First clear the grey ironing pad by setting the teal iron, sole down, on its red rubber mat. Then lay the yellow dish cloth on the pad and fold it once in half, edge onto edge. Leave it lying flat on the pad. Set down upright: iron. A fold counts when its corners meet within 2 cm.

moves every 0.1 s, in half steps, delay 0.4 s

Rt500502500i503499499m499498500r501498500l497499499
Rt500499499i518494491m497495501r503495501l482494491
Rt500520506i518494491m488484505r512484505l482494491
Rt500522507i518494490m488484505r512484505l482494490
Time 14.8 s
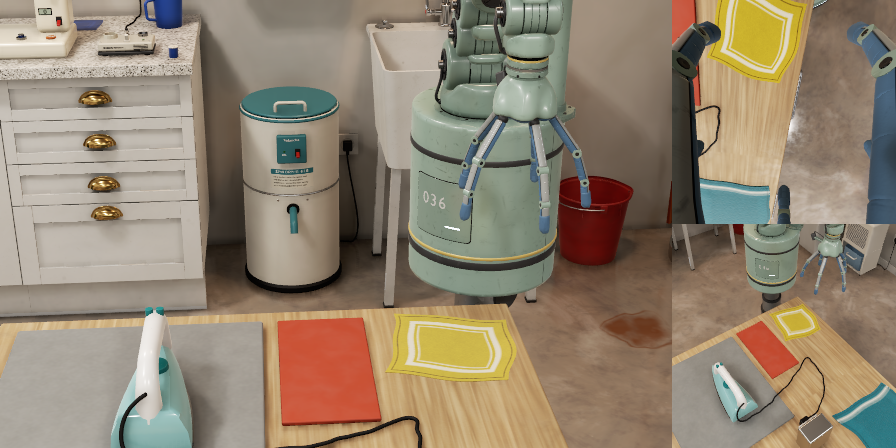C525 R570670640500600500575500434182t500400692i595469692m559581692r441581692l405469692e567564684

Rt500520505i516495490m488483504r512483504l484495490
Rt500510502m488483503r512483503
Rt500506501m490486502r510486502
Rt500505500m493490500r507490500
Rt500505500m496494499r504494499
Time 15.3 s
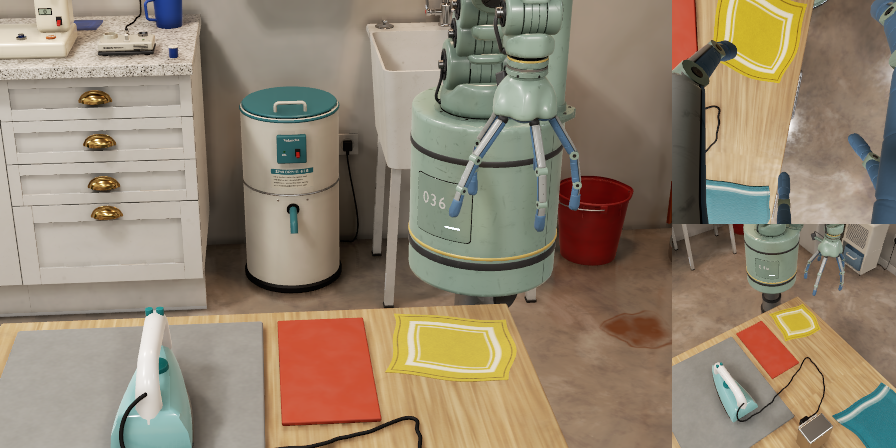C525 R570670640500600500575500434141t500423698i620461679m545562697r455562697l380461679e567563684

Rt500506500m497495499r503495499
Rt500507499m497495498r503495498
Rt500508499m497495498r503495498
Rt500509498m497495498r503495498
Rt500509498m496495498r504495498
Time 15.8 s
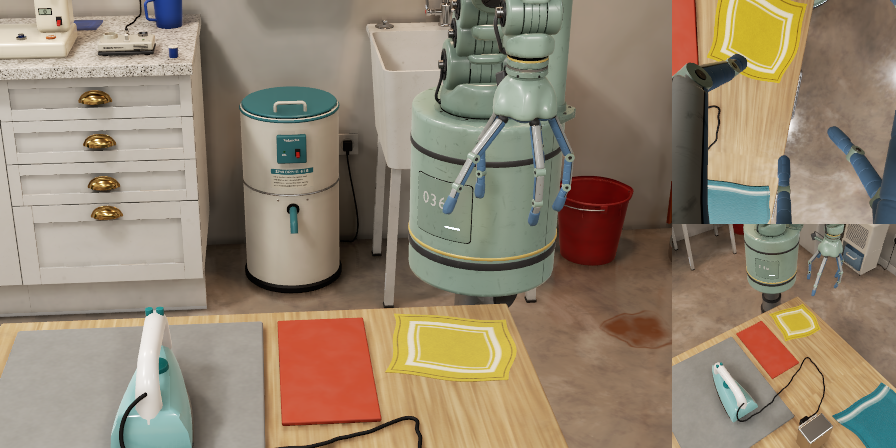C525 R570670640500600500575500434106t500433699i625459675m533545698r467545698l375459675e567563684

R489500496500498502500t500509498m496495498r504495498
R473498492499494506500t500510497m496495497r504495497
R454498486498488511500t500510497m497495497r503495497
R436496480499484515500t500509496
R418496476498482519500t500505498
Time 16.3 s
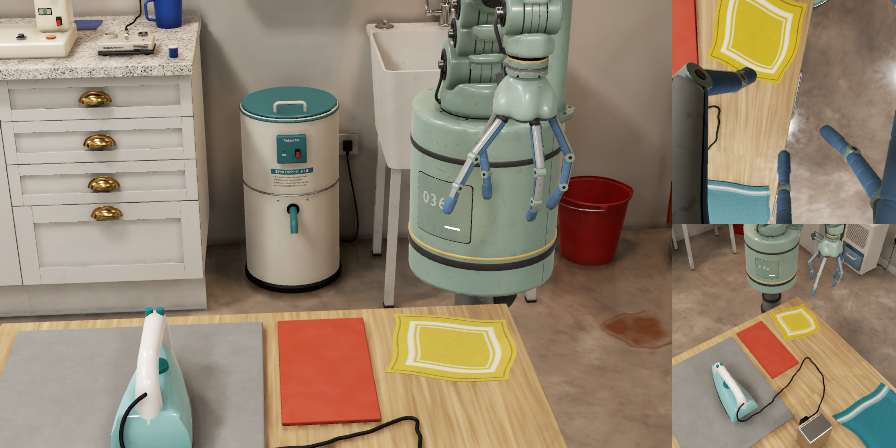C525 R569670640499600500576501435082t500448696i625459675m526536694r474536694l375459675e567564684

R407498473497478521500
R401496472497476523500
R400496470498476525500
R400498470498476525500
R400496470498476525500
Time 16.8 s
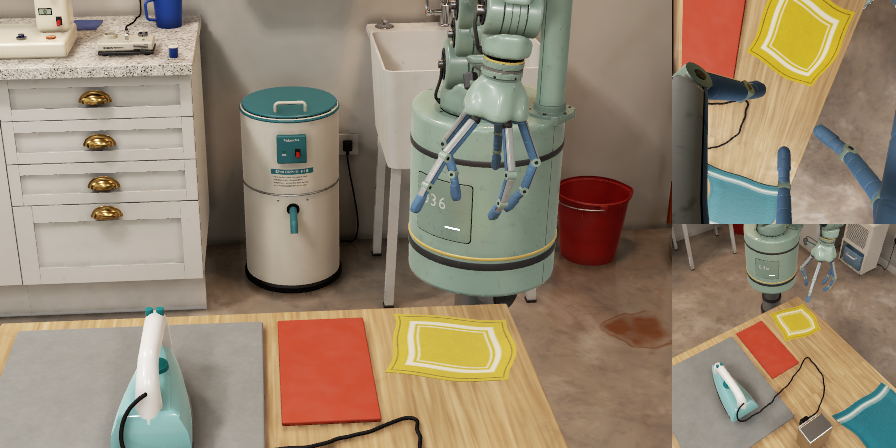C525 R549669634486599498584511447066t500460692i625459675m523532691r477532691l375459675e563565681

R400496470498478525500
R402498470497478523500
R402502470499480523500
R403504472499482523500
R405508471499482523500
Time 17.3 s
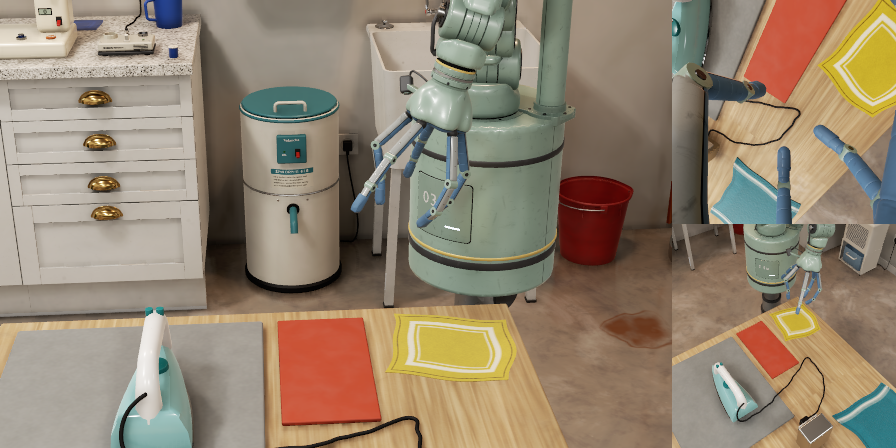C525 R521668626466594492589530466066t500461692i625459675m523532691r477532691l374459675e557569677

R407510473501484520500
R407510473503486520500
R407514471503486520500
R407514471501486522500
R407512473501486522500
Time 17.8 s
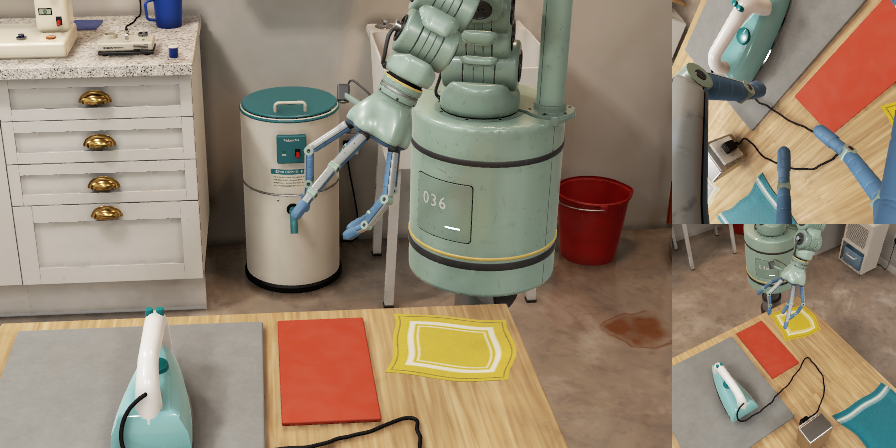C525 R493668618451586486587547482066t500461692i625459675m523532691r477532691l374459675e548575672

R409514472503486520500
R409514470503486520500
R411512472501486520500
R420514476500486518500
R436508480499490515500
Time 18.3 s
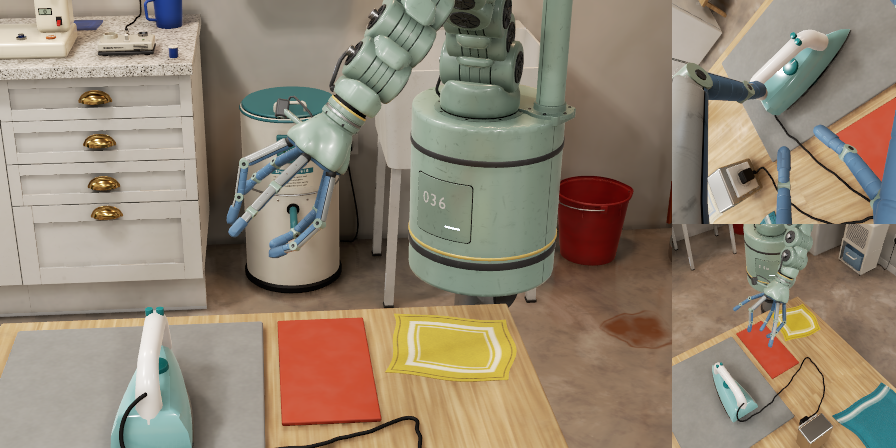C525 R467671610438577483578562495066t500461692i625459675m523532691r477532691l374459675e537586665

R453506484500492510500
R473504490499494506500
hold
R500500500499500502500
hold
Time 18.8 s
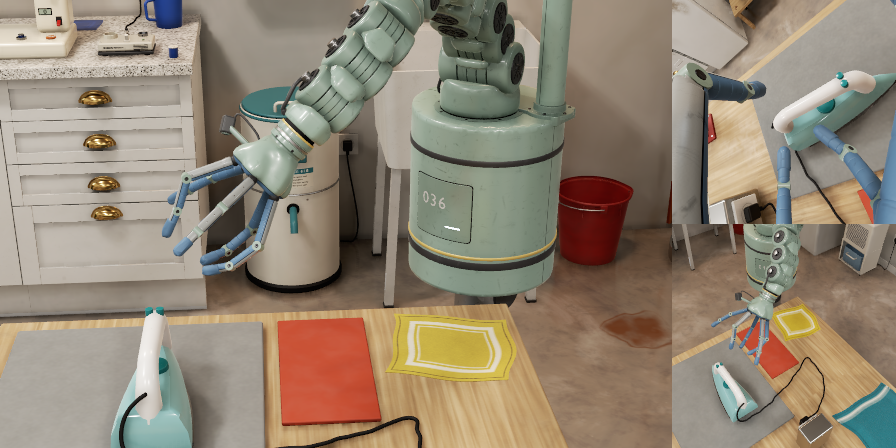C525 R447673604430568478569572504066t500461692i625459675m523532691r477532691l374459675e526597662

hold
hold
R500504500
R500516500e500516500
R500532500e500532500
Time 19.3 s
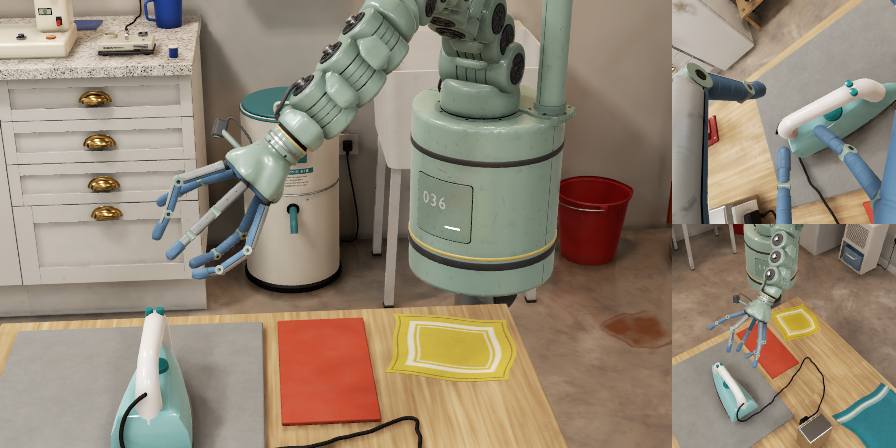C525 R446673604429567477568573504066t500461692i625459675m523532691r477532691l374459675e526598662

R500546500e500542500
R500548500e500544498
R500546500e500544500
R500540500e500542500
R500540500e500540500
R500538500e500538500
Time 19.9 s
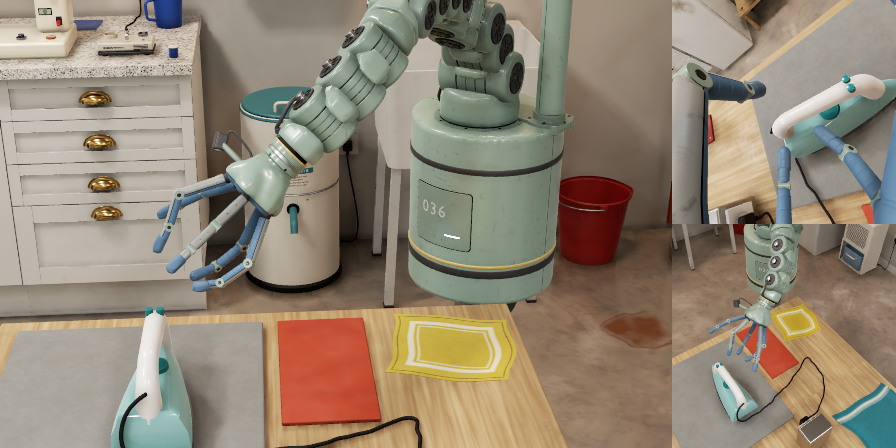C525 R446681604429567477568573504066t500461692i625459675m523532691r477532691l374459675e525606662

R500538500e500538500
R500538500e500538500
R500534500e500534502
R500520500e501526504
hold
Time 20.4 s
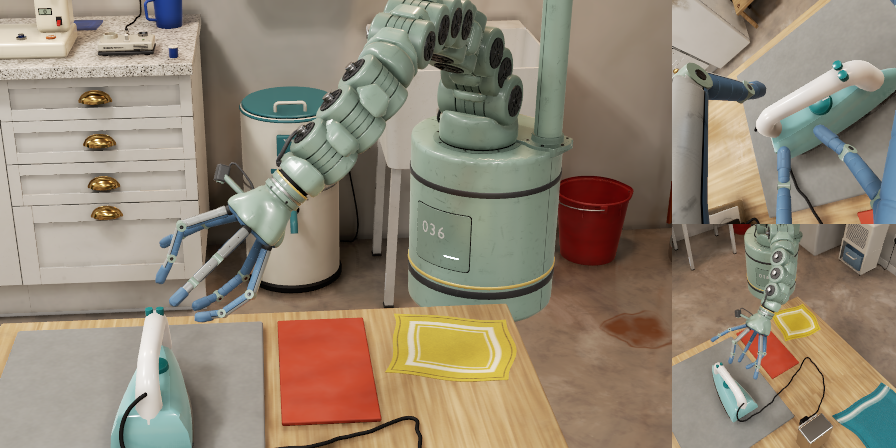C525 R446693603429567477568573504066t500461692i625459675m523532691r477532691l374459675e526617662

R500500500
hold
R500502500
hold
R494506501
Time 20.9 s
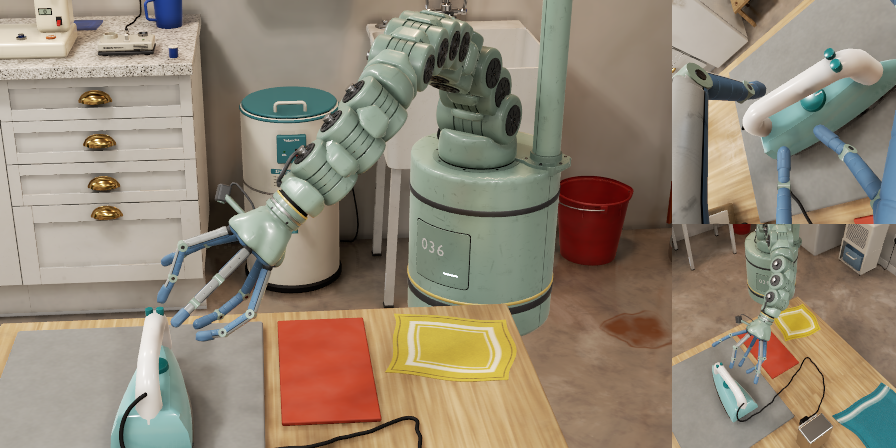C525 R446698604429567477568573504066t500461692i625459675m523532691r477532691l374459675e526623662

R483516506
R470526511
R462534515
R460536514500502500500
R467532508
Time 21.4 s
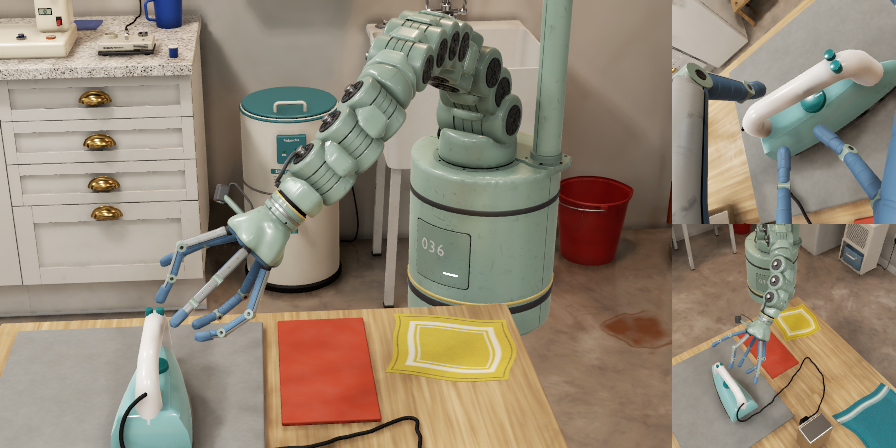C525 R444700604429567477568573504066t500461692i625459675m523532691r477532691l374459675e524624662

R473524500
R478516495
R484514494
hold
hold
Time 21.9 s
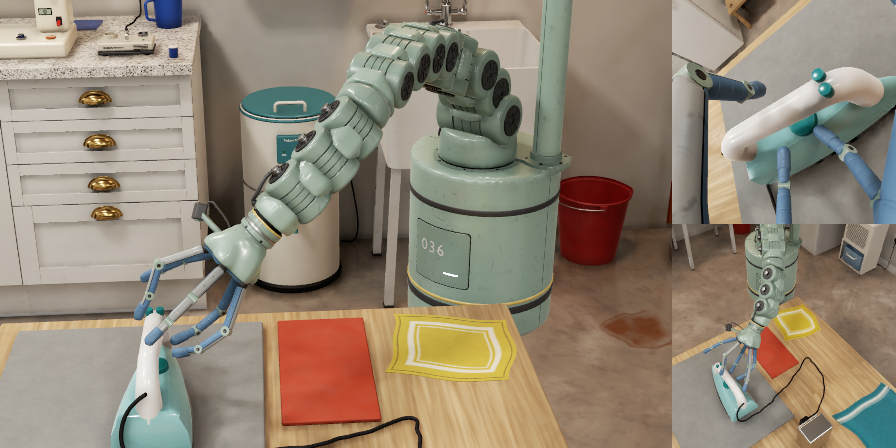C525 R435708607429567478568573504066t500461692i625459675m523532691r477532691l374459675e517631663

hold
Rt500512501m495493502r505493502
Rt500510503m496494503r504494503
Rt500511502m495493502r505493502
Rt500514499m493491500r507491500
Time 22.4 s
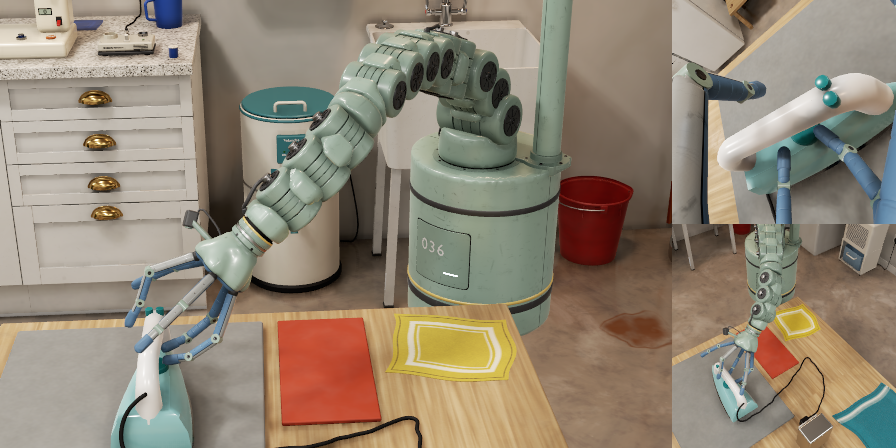C525 R433710606429567477568573503066t500461692i625459675m523532691r477532691l374459675e515633662

Rt500517497m492489499r508489499
Rm492489498r508489498
Rt500512498m492489498r508489498
Rt500517496m492488497r508488497
Rt500520494r507489497
